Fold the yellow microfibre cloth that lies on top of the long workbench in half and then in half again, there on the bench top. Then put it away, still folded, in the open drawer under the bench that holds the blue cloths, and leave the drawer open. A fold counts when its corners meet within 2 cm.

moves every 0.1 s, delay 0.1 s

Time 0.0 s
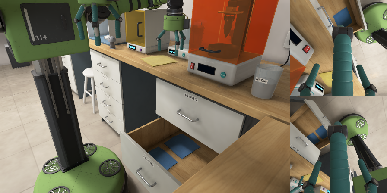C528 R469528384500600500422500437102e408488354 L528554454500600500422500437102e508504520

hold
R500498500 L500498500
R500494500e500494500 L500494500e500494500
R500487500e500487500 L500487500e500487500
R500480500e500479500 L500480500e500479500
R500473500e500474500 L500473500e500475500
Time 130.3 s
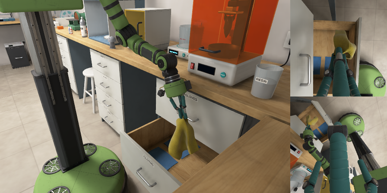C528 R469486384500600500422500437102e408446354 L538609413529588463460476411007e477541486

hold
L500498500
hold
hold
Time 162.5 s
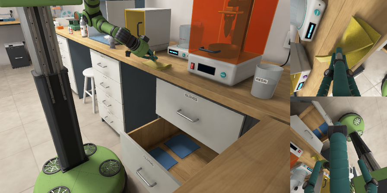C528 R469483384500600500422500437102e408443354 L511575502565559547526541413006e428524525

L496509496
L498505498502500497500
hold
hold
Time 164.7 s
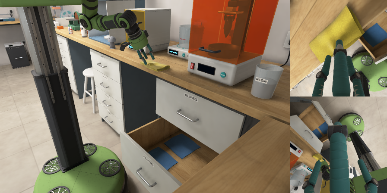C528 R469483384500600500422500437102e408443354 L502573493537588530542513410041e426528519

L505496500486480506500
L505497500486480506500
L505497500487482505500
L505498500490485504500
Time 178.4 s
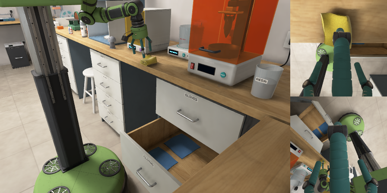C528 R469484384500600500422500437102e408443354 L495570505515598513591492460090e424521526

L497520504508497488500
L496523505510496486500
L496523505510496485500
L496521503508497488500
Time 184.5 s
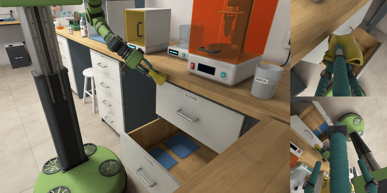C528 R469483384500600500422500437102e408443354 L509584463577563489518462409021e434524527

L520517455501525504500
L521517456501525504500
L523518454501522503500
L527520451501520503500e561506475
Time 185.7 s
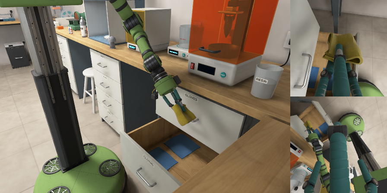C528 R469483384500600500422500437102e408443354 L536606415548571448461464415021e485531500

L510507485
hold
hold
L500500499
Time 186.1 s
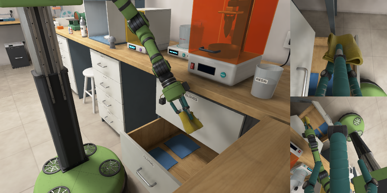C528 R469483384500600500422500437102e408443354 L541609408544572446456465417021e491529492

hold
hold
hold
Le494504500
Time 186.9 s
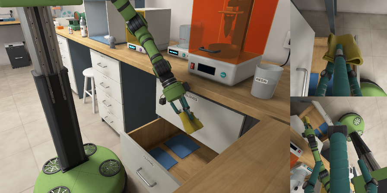C528 R469483384500600500422500437102e408443354 L541609408543572446455465418021e488531491

Le473516494
Le472516491
Le471515489
Le475513489
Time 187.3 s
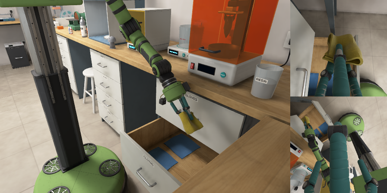C528 R469483384500600500422500437102e408443354 L541609408543572446456465418021e480536490

hold
hold
hold
hold
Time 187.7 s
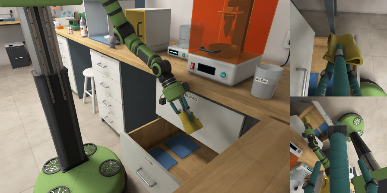C528 R469483384500600500422500437102e408443354 L541609408543572446455465418021e474539487

hold
hold
R500502500 L500503500e499503499
R500506500e500506500 L500506500e499507499
R500511500e500511500 L500511500e499512499
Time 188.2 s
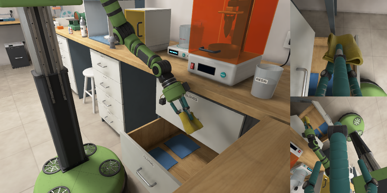C528 R469483384500600500422500437102e408443354 L541609408543572446455465417021e474540487

R500517500e500516500 L500516500e500516500
R500521500e500521500 L500521500e500521500
R500526500e500526500 L500526500e500525500
R500531500e500529499 L500531500e501528499
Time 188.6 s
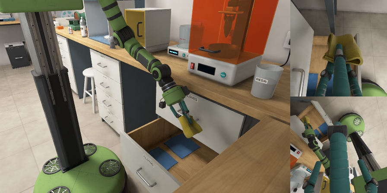C528 R469489384500600500422500437102e408447354 L541614408543572446456465417021e474544487

R500535500e500532498 L500535500e501529497
R500533500e500531499 L500534500e501529498
R500532500e500531499 L500532500e501529498
R500530500e500529500 L500529499e500529500
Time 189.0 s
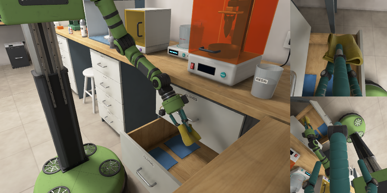C528 R469499384500600500422500437102e408457353 L541625408543572446456465417021e474553486

R500529500e500529500 L500529500e500529500
R500529500e500529500 L500529500e500529500
R500528500e500529500 L500528500e500529501
R500529500e500529500 L500529500e500529500
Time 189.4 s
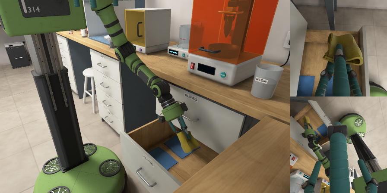C528 R469508384500600500422500437102e408466353 L541634408543572446455465418021e474562486

R500528500e500529500 L500528500e500529501
R500529500e500529500 L500529500e500529500
R500528500e500529500 L500528500e500529501
R500530500e500529500 L500530500e500529500
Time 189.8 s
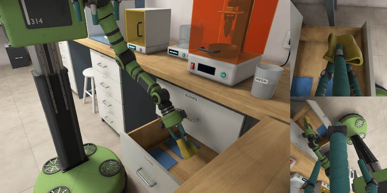C528 R469516384500600500422500437102e408475353 L541642408543572446456465417021e474571486

R500529500e500529500 L500529500e500529500
R500529500e500529500 L500529500e500529500
R500529500e500529500 L500529500e500529500
R500529500e500529500 L500529500e500529500
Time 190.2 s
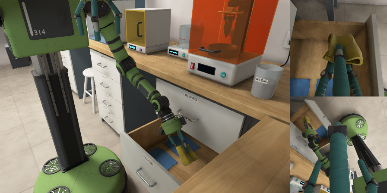C528 R469525384500600500422500437102e408484353 L541651408544572446455465417021e474580486

R500528500e500529500 L500528500e500529501
R500529500e500529500 L500529500e500529501
R500529500e500530500 L500529500e500529500
R500529500e500529500 L500529501e500529501
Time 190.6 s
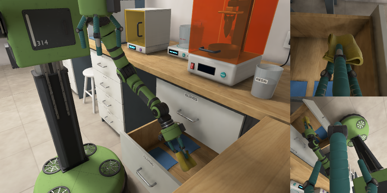C528 R469536384500600500422500437102e408493353 L541661408544572446456465417021e474589486

R500529500e500529500 L500529500e500529500
R500529500e500529500 L500528500e500529501
R500530500e500529500 L500530500e500529500
R500529500e500529500 L500529500e500529500
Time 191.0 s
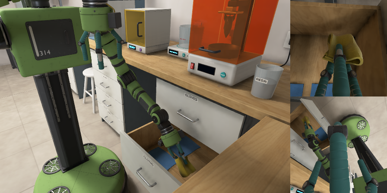C528 R469545384500600500422500437102e408503353 L541670408544572446456465417021e474598486

R500529500e500529500 L500529500e500529500
R500528500e500529500 L500528500e500529500
R500528500e500529500 L500528500e500529500
R500529500e500529500 L499529500e500529500
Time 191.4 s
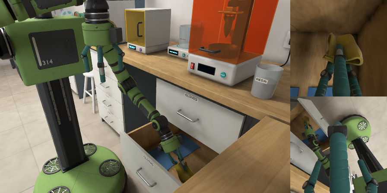C528 R469554384500600500422500437102e408512353 L541679408544572446456465417021e474607486

R500529500e500529500 L499529500e500529500
R500527500e500528500 L500527500e500529501
R500524500e500526501 L500524500e500529503
R500519500e500522502 L500519500e500525503
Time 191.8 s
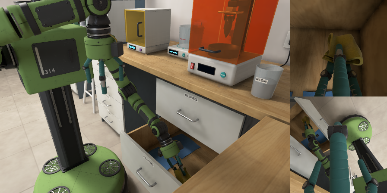C528 R469563384500600500422500437102e408521353 L541688408543572446456465417021e474616486

R500514500e500516501 L500514500e500519502
R500508500 Le500511501
hold
L500502500
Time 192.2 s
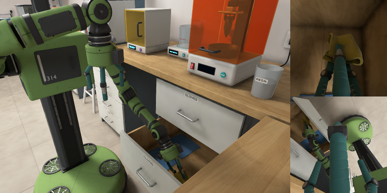C528 R469567384500600500422500437102e408526354 L541692408543572446456465417021e474623487

hold
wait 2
L499509501501501501500
L498518502502501501500
L496525504502501502500
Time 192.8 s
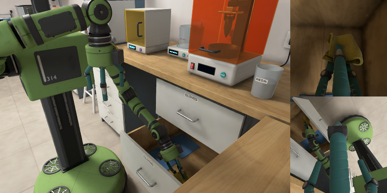C528 R469567384500600500422500437102e408527354 L541693408543572446455465418021e474623487

L495526505502501502500
L493524507502501502500
L493521508502500502500
L493518509502500501500
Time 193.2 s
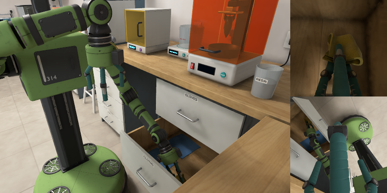C528 R469567384500600500422500437102e408527354 L540700409541574447455466417021e475623484

L492518510502500501500
L492517510502500501500
L492516510
L494511507
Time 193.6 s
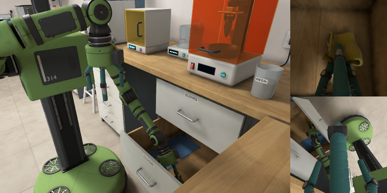C528 R469567384500600500422500437102e408527354 L537706412540576449456467417021e475623484

hold
hold
hold
hold
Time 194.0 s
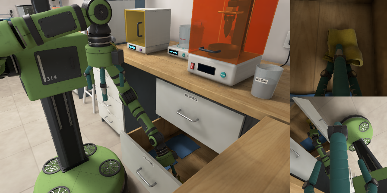C528 R469567384500600500422500437102e408527354 L536709414540576449456467416021e475623484

L500501502504500503500
L500502502508499506503
L499501502512499509500
L498501503514500511506
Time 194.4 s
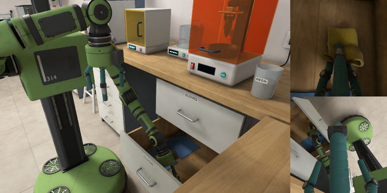C528 R469567384500600500422500437102e408527354 L536709414538580453457470415025e475623483

L498500504515500511500
L498499504515500511509
L497500505515500511500
L497500505514500511511
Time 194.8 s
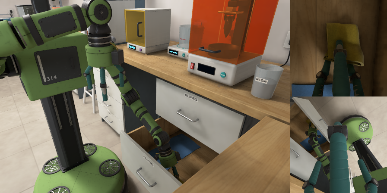C528 R469567384500600500422500437102e408527354 L535709415529589464460477411040e478622480

L496500506513500510500
L495500506511500509513
L494501507510500508500
L494501506508500507515
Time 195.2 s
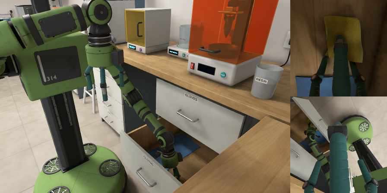C528 R469567384500600500422500437102e408527354 L534709417518596477462485409061e482621475

L494502507507500506500
L495503506506500504500
L496503505504500503500
hold
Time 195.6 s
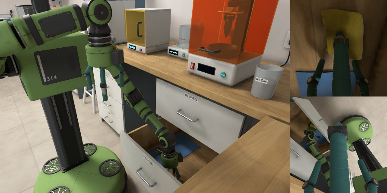C528 R469567384500600500422500437102e408527354 L532710419511598486463491407076e483620472

hold
hold
L500499501
L500497502
L501496503
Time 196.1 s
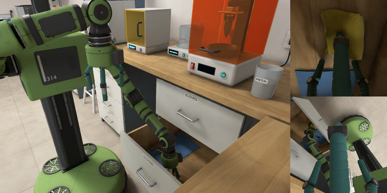C528 R469567384500600500422500437102e408527354 L531710419510599487463491407076e484619471

L502495504
L502495504
L502494504
L501491503
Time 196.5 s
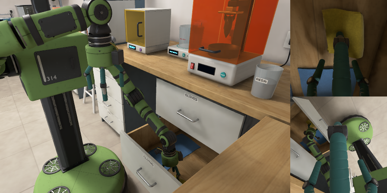C528 R469567384500600500422500437102e408527354 L532708421510599487463491407076e484620473

L501487502
L500481501
L500475500
L500471500
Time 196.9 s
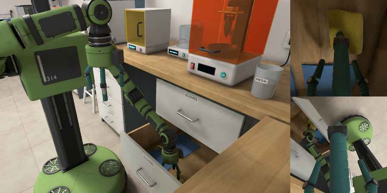C528 R469567384500600500422500437102e408527354 L532704421510599487463491407076e484620476

L500471500
L500478500
hold
L500495500
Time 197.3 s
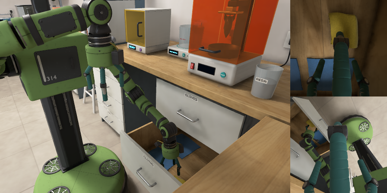C528 R469567384500600500422500437102e408527354 L532696421510599487463491407076e484619481

hold
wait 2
R500499500 L500499500
R500496500e500496500 L500496500e500496499
R500490500e500490500 L500490500e500490499
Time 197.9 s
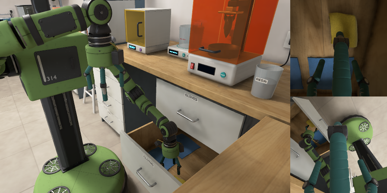C528 R469567384500600500422500437102e408527354 L532695421510599487463491407076e484619481

R500484500e500483500 L500484500e500483499
R500477500e500477500 L500478500e500477499
R500472500e500473500 L500472500e500473500
R500466500e500469501 L500466500e501471501
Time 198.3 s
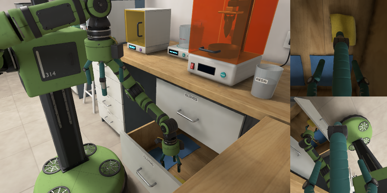C528 R469562384500600500422500437102e408523354 L532690421510599487463491407076e484615481

R500466500e500468501 L500465500e501470502
R500466500e500468501 L500466501e501470502
R500469501e500470500 L500469500e500470500
R500470500e500470500 L500470500e500470500
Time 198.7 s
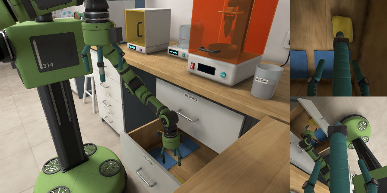C528 R469551384500600500422500437102e408513354 L532679421510599487463491407076e484606482

R500470500e500470500 L500470500e500470499
R500470500e500470500 L500470500e500470500
R500471500e500470500 L500471500e500470499
R500471500e500470500 L500471500e500470499
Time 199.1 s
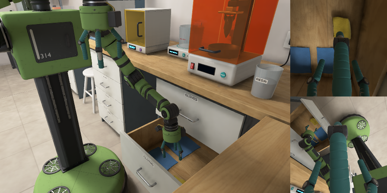C528 R469542384500600500422500437102e408503354 L532669421510599487463491407076e484596482

R500470500e500470500 L500470500e500470499
R500470500e500470500 L500469499e500470500
R500469500e500470500 L500469500e500470500
R500470500e500470500 L500470500e500470500
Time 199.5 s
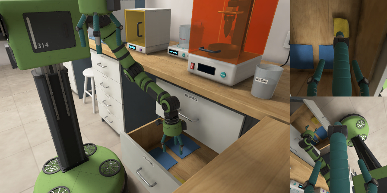C528 R469532384500600500422500437102e408494354 L532660421510599487463491407076e484587482

R500470500e500470500 L500471500e500470500
R500472500e500471500 L500472500e500470499
R500471500e500471500 L500471500e500470499
R500470500e500470500 L500470500e500470500
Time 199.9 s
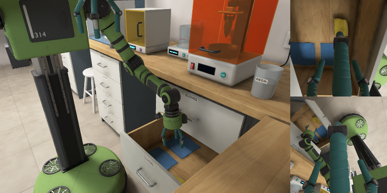C528 R469523384500600500422500437102e408485354 L532651421510599487463491407076e484578482

R500470500e500470500 L500470500e500470500
R500470500e500470500 L500470500e500470500
R500472500e500471499 L500472500e500470499
R500475500e500472499 L500475500e500470498
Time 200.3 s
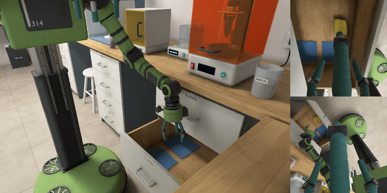C528 R469514384500600500422500437102e408475354 L532642421510599487463491407076e484568482

R500480500e499477498 L500480500e500475497
R500487500e500484499 L500486500e500482498
R500493500
hold
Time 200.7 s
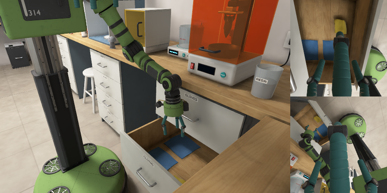C528 R469508384500600500422500437102e408468354 L532636421510599487463491407076e484560481

hold
hold
hold
hold
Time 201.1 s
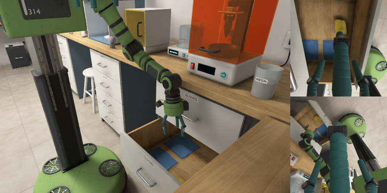C528 R469507384500600500422500437102e408467354 L532635421510599487463491407076e484559481

hold
hold
hold
hold
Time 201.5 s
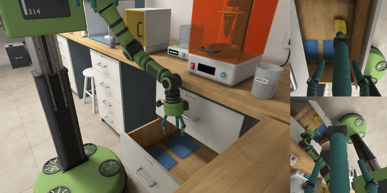C528 R469507384500600500422500437102e408467354 L532635421510599487463491407076e484559481

done
